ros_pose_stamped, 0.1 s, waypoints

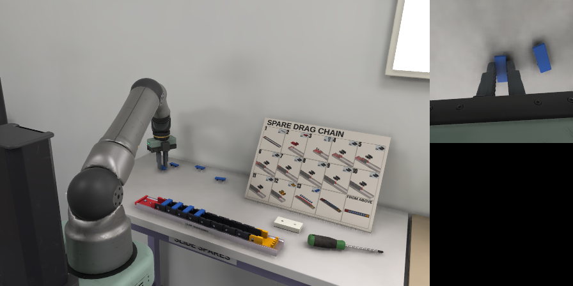R 660 281 19, 0 0 -100, 87 -49 0, 15. Base. Camera -469 -567 603, 83 45 -32, 48 -88 2
pose: {position: {x: 0.6597, y: 0.2810, z: 0.0187}, orientation: {x: 0.862, y: 0.507, z: 0.000, w: 0.002}}
gripper: {position: 0.0152}
base: {forward: 0.0000, left: 0.0000, turn_left: 0.000}

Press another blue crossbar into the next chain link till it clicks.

pose: {position: {x: 0.6452, y: 0.2623, z: 0.0457}, orientation: {x: 0.862, y: 0.506, z: 0.001, w: -0.002}}
gripper: {position: 0.0000}
base: {forward: 0.0000, left: -0.0005, turn_left: 0.000}
